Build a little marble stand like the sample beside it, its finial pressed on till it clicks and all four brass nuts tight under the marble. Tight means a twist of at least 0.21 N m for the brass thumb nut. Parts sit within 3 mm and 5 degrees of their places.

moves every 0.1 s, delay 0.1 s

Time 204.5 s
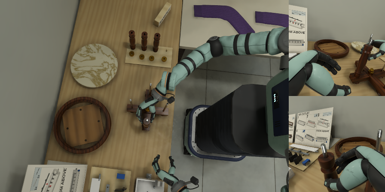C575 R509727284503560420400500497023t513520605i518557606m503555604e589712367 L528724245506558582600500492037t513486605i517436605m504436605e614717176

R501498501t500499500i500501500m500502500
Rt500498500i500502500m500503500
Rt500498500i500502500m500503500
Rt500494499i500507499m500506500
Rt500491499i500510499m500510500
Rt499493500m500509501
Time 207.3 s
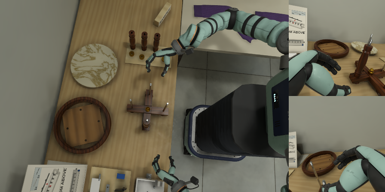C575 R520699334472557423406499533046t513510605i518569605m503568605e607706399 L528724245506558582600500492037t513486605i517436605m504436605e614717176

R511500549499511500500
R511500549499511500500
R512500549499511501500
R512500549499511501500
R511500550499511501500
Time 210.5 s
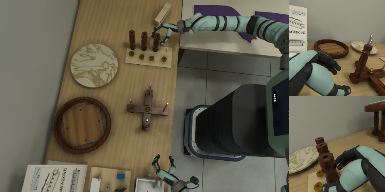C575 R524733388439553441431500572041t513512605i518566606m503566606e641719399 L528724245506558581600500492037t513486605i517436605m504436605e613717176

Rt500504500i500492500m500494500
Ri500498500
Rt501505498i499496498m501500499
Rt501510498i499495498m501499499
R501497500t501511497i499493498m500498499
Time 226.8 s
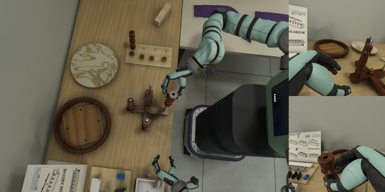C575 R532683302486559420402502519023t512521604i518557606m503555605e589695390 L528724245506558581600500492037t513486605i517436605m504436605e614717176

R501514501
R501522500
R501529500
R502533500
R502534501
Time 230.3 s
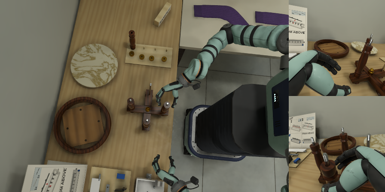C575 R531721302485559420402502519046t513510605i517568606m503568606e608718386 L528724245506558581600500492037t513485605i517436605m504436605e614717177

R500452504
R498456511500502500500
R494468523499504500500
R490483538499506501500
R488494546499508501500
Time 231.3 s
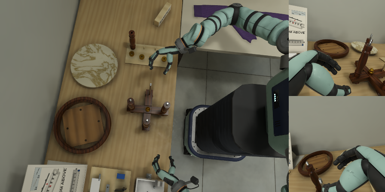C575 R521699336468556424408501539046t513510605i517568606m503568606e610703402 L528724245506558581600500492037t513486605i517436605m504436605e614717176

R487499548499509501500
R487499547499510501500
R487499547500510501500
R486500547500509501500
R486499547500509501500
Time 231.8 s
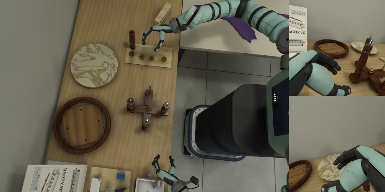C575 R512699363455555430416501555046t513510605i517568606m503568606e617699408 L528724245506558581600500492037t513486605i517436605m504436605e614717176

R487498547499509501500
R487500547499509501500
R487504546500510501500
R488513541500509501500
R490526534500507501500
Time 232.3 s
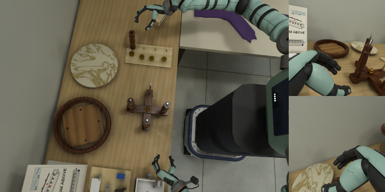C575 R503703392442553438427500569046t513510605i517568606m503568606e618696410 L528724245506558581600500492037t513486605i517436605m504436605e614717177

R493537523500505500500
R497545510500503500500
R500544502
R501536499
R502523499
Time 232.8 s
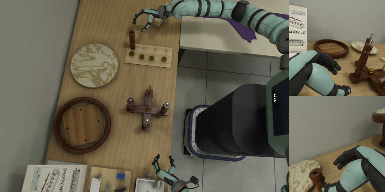C575 R501723399439553441431501572046t513510605i517568606m503568606e618703406 L528724245506558581600500492037t513485605i517436605m504436605e613717176

R502509499
R501501499
hold
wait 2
R496502494
R491505489
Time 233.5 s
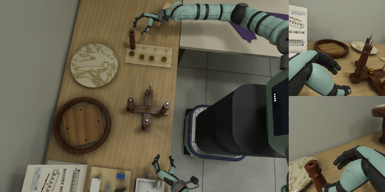C575 R501728399439553441431500572046t513510605i517568606m503568606e618705405 L528724245506558581600500492037t513486605i517436605m504436605e614717176

R489506488
R489506488
R490506489
R492505491
R496502494
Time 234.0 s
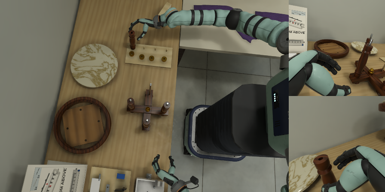C575 R495732393439553441431500572046t513510605i517568606m503568606e612708399 L528724245506558581600500492037t513486605i517436605m504436605e614717177

hold
hold
hold
Rt500503500i500497500m500497500
Rt500509500i500492500m500491500
Rt500512500i500488500m500487500
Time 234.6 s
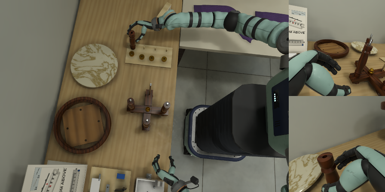C575 R494733391439553441431500572043t513511605i517567606m503567606e611709398 L528724245506558581600500492037t513486605i517436605m504436605e614717176

Rt500512500i500488500m500488500
Rt500505500i500493500m500494500
Rt500501499i500497499m500499499
Rt501506498i500495498m500499499
Rt501511497i500493498m500498499
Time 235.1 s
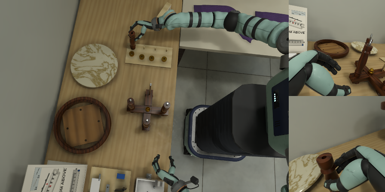C575 R494733391439553441431500572025t512519605i518557606m503556605e611709398 L528724245506558581600500492037t513486605i517436605m504436605e614717176

R501497499
R501491499m501497499
R501484500i500492498
R501475500
R501466499m500497499
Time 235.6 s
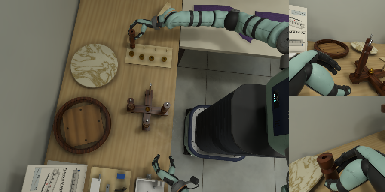C575 R494729391439553441431500572023t512520604i518556606m504556605e611708399 L528724245506558581600500492037t513486605i517436605m504436605e614717176

R503458495501498500500e498484512
R504453491501497500500
R504451489500496500500
R504449488500496500500
R505450488501496499500
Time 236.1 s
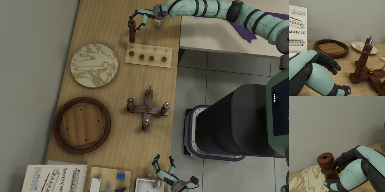C575 R495705387441553439428500569023t512520604i518556606m504556605e610700404 L528724245506558581600500492037t513486605i517436605m504436605e613717176

R505451486501496499500
R506453481500495500500
R509458475500494500500
R512467466501494499500
R513476459501494499500
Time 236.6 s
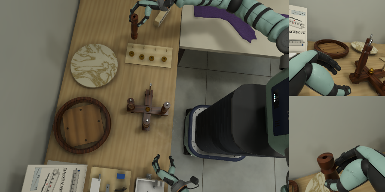C575 R498680376448555435422500563023t512520604i518556606m504556605e606689408 L528724245506558581600500492037t513486605i517436605m504436605e613717176

R514487455501494500500t502510498i499493498
R515495453501494499500
R516498453501494499500
R515499453501494499500
R515500453500494499500
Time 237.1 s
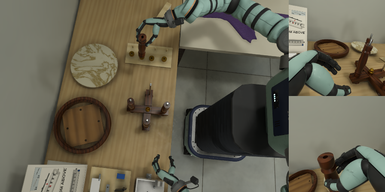C575 R506676350455557431416499554023t513520604i518556605m504555605e601687405 L528724245506558581600500492037t513485605i517436605m504436605e613717176

R516500453500494500500
R516499453501494500500
R514501456501495499500
R510507469500496499500
R506512484
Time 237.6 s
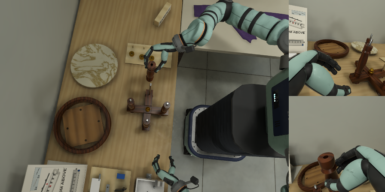C575 R514678325463559428411500546023t513520604i518556605m504555605e592689397 L528724245506558581600500492037t513486605i517436605m504436605e613717176

R504508494
R502501500500499500500
hold
hold
R501502502
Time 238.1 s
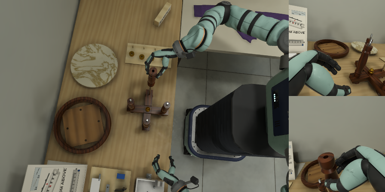C575 R515681323465559427410500544023t513520604i518556605m504555605e592691396 L528724245506558581600500492037t513486605i517436605m504436605e613717176

R501506503
R501508502499500500500
R501510501
R501519501
R501527500
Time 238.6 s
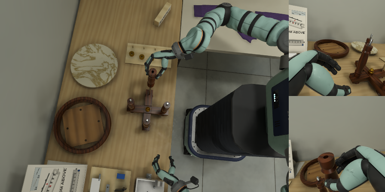C575 R514687323465558427410501544023t513520604i518556605m504555605e594694396 L528724245506558581600500492037t513485605i517436605m504436605e613717176

R501531500
R501534500
R502535500
R502534501
R501534501
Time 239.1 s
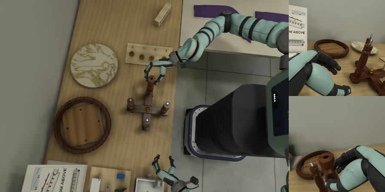C575 R515707323465558427410501544023t513520604i518556605m504555605e602707394 L528724245506558581600500492037t513486605i517436605m504436605e613717176

R501534500
R501533500
R501530500
R501523501e506507497
R502515501
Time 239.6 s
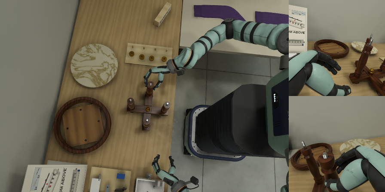C575 R514724323465558427410501544023t513520604i518556605m504555605e607714391 L528724245506558581600500492037t513486605i517436605m504436605e613717176

R502507500
R501501500
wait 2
Rt501508499i500495499m500499500 Lt500502500i500498500m500498500
Rt500503500i500498500 Lt500508500i500492500m500492500
Rt500499500i500501500m500501500 L501498501
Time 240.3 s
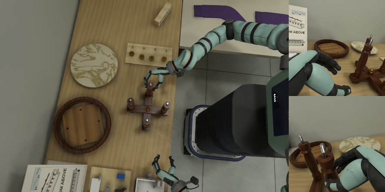C575 R515727323465558427410501544023t513520604i518556605m504555605e609715391 L528724245506558581600500492037t513486605i517436605m504436605e613717176

Rt500499500i500501500m500502500
Rt500498500i500502500
Rt500498500i500502500m500503500
Rt500494500i500506500m500507500
Rt500491500i500510500m500511500
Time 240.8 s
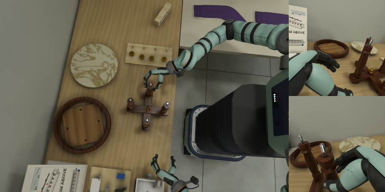C575 R514727323465558427410501544029t513517605i518559606m503558605e609715391 L528724245506558581600500492052t513493605i517428605m504428605e613717176

Rt499493500
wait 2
Rm500501500
hold
R501498500 L501498500
R502496501 L500498500
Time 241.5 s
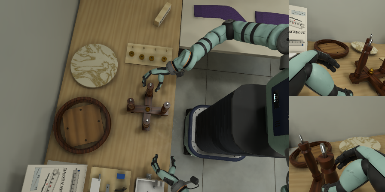C575 R514727323465558427410501544046t512510605i518568606m503568605e609715391 L528724245506558581600500492052t513493605i517428605m504428605e613717176

R505489508 L496499501497503504500
R508480515501500500500t500501500 L492502502494505507500
R507470517502498501500 L488503503492507510500
R503463515504496503500 L485504504490509511500
R497462508508493505500 L484504505490509512500
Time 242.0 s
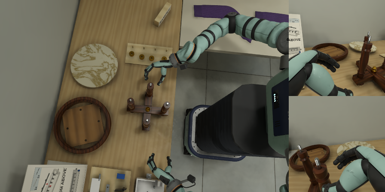C575 R517717329465560428409498542046t513510605i518568606m503568605e610710396 L523726246506566575598511483052t513493605i517428605m504428605e609717178

R491463500511490507500 L484504505490509512500
R488471497512488508500 L484503505490508512500
R488481496513488508500 L484503505490508512500
R489487496512489508500 L484502505490509512500
R489490496512489507500 L485502505490509511500
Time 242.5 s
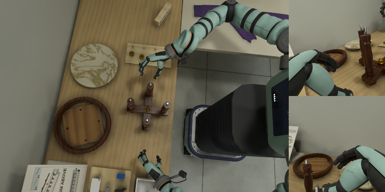C575 R511703329470571436405478521046t513510605i518568606m503568605e601696401 L513729248501580560589527462052t513493605i517428605m504428605e600717183

R489491496512489507500 L485502504490508511500
R489492496512489508500 L485501504489508512500
R488494496512489508500 L485500504489509512500
R488495495512489508500e487483496 L485499504490509512500
R489496495512489508500 L485499504490509512500
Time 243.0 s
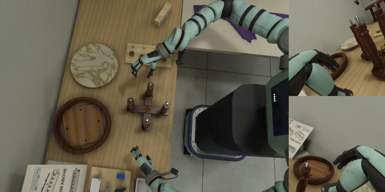C575 R504700327472580447407463494046t513510605i518568606m503568605e594687400 L504731250491589544573536442052t513493605i517428605m504428605e590715188

R490496495512489508500 L485499504490508511500
R489496495512489508500 L485498503490508511500
R489497496512489508500 L485497503489509512500
R489497495513489508500 L485497503489509512500
R489497495513489508500 L485496503490508511500
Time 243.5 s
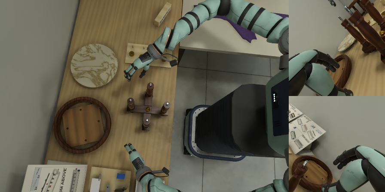C575 R497699325469587461418455464046t513510605i518568606m503568605e588679397 L494731252477593528553536423052t513493605i517428605m504428605e582712194

R490498496512490508500 L485495503490508511500
R490498496512490508500 L485494502489509512500
R489498495512489508500 L486494502489509512500
R489499495513489508500 L486494502489509511500
R490500496513489507500 L485493502489508511500
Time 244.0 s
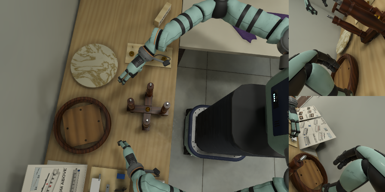C575 R490699323462589475436455438046t513510605i518568606m503568605e582674391 L485729253461591515531528409052t513493605i517428605m504428605e575707199

R490500495512489507500 L485491501489508512500
R490500495512489508500 L486490501489509511500
R490501496513489509500 L486490501489509511500
R489502496513489508500 L486490501489508511500
R490503495512489508500 L487489500490508511500
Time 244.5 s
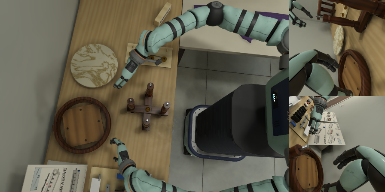C575 R483701321453587487458465416046t513510605i518568606m503568605e576675383 L475725253443582505510513401052t513493605i517428605m504428605e569702204

R490505496512490508500 L488489500491507510500
R490506496513490508500 L491491500492505508500
R490509495513489508500 L496494500495503504500
R490513495512489508500
R490523496512489508500
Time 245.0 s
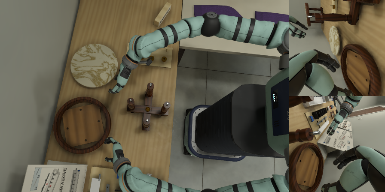C575 R476705319443582496481482403046t513510605i518568606m503568605e571676371 L469722253433574501499500400052t513493605i517428605m504428605e565697208

R490531497512490508500
R492532497511492507500
R495528498509493506500
R499516499
hold
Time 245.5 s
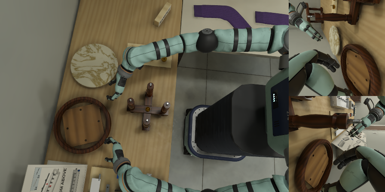C575 R470722317433574500499500400046t513510605i518568606m503568605e568681355 L469722252433574501499500400052t513493605i517428605m504428605e565697208

hold
hold
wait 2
L502498501
R504497501
L502498501
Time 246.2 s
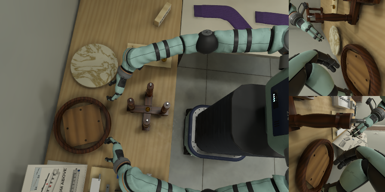C575 R470722317433574501499500400046t513510605i518568606m503568605e568681355 L469722253433574501499500400052t513493605i517428605m504428605e565697208

hold
hold
hold
B503500500
B513502500
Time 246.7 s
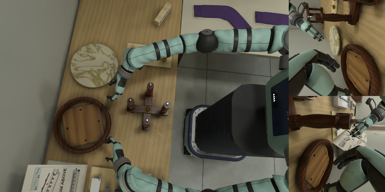C575 R470722317433574501499500400046t513510605i518568606m503568605e569681356 L469721253433574501499500400052t513493605i517428605m504428605e565697208

B526504500
L496502500 B537505499
B544507499
B548508500
B548507500
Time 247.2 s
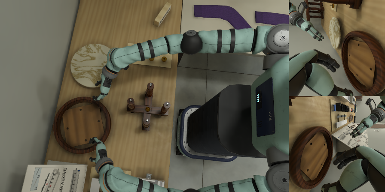C575 R451722317433574501499500400046t513510605i518568606m503568605e553681354 L450722253433575501499500400052t513493605i517428605m504428605e549697208

B543506500
B534505499
B522503499
B510502500
hold
